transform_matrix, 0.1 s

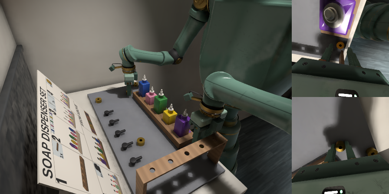R 379 -345 26, 0 0 -100, -34 -94 0, 29. L 309 119 71, 0 0 -100, -100 0 0, 45. Base. Camera 687 368 493, -42 -73 -54, -88 48 4
right matrix: 0.940 -0.342 0.001 0.379 -0.342 -0.940 0.000 -0.345 0.001 0.000 -1.000 0.026; gripper: 0.029
left matrix: -0.002 -1.000 0.003 0.309 -1.000 0.002 0.004 0.119 -0.004 -0.003 -1.000 0.071; gripper: 0.045
base: 0.000 0.000 0.000

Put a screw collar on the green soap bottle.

right matrix: 0.940 -0.342 0.002 0.379 -0.342 -0.940 0.000 -0.345 0.002 0.000 -1.000 0.027; gripper: 0.000
left matrix: -0.002 -1.000 0.004 0.309 -1.000 0.002 0.003 0.119 -0.003 -0.004 -1.000 0.068
